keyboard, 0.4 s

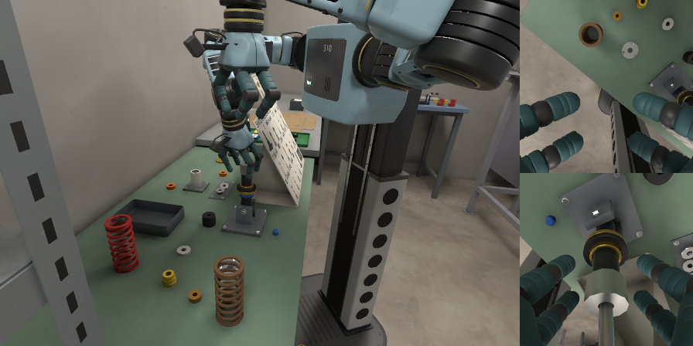R -38 320 760, 16 96 22, -80 -1 60, 51, tips 19 -34 131, 19 33 131, -19 34 131, -19 -34 131. L -25 116 486, 0 100 0, -49 0 87, 37, tips 19 26 111, 19 -26 111, -19 -26 111, -19 26 111. Base. Camera 511, 1 40 92, 100 -3 0

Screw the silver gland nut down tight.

R> d14 r1 s1 q41
